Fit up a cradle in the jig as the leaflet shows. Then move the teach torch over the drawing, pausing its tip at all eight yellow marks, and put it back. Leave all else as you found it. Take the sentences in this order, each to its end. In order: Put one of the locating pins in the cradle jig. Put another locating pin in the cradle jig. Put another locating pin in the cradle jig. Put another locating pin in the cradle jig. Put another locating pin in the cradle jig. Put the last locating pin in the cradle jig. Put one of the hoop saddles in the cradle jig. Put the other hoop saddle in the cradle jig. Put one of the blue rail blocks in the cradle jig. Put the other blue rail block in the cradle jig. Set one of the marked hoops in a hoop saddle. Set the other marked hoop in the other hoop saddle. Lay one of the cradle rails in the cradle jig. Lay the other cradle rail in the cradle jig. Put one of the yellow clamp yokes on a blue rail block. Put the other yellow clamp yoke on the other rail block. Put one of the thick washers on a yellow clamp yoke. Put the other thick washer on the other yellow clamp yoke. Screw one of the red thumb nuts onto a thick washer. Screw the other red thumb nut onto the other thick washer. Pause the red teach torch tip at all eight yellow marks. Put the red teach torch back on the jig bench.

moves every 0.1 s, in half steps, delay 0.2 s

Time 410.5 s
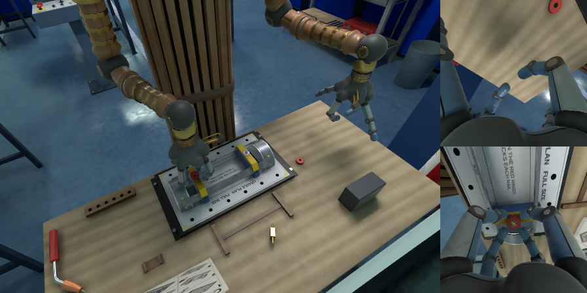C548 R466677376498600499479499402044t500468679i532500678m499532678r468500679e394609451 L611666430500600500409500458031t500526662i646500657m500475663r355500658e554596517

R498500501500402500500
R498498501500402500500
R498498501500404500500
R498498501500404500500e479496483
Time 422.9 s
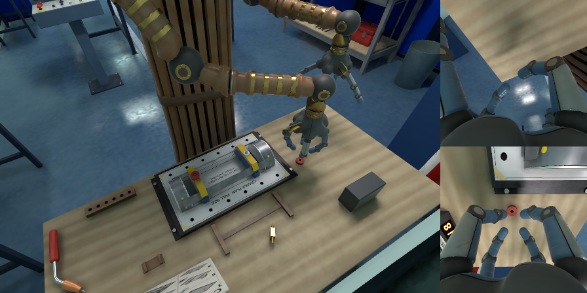C548 R571682406500600500529500596045t500468679i532500679m500533679r468500678e469593417 L606662470500600500430500429031t500526662i646500657m500475663r355500658e531582541

L496498501
hold
L496498501
hold
hold
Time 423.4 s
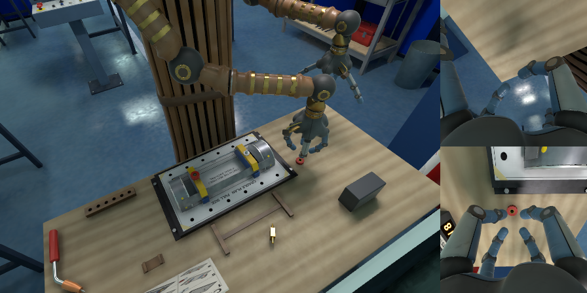C548 R571682406500600500530500596045t500468679i532500679m500533679r468500678e469594417 L606662470500600500430500429031t500526662i646500657m500475663r355500658e530582542

R498520500t500499500i501500500m500501500r498500500
R497544495499498498500
R499556496
R499558498
R498550500
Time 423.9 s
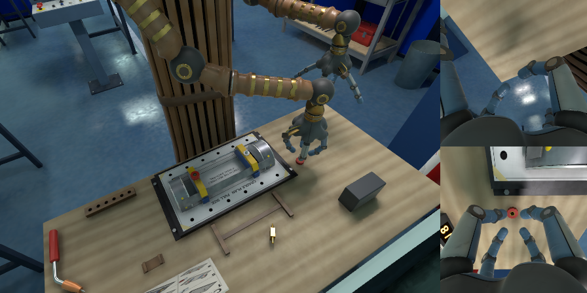C548 R571687405500600500529500596047t500467679i533500679m500533679r467500678e470593417 L606662470500600500430500429031t500526662i646500657m500475663r355500658e530582542

R498536501
R498518501
hold
hold
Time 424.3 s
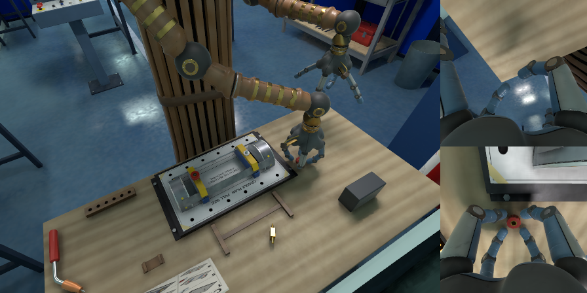C548 R571699405500600500529500596047t500467679i533500679m500534679r466500679e474590417 L606662469500600500430500429031t500526662i646500657m500475663r355500658e530582542

hold
Rt500502500i497500500m500497500r502500500
Rt500504500i495500500m500495500r504500500
Rt500504500i495500500m500495500r504500500
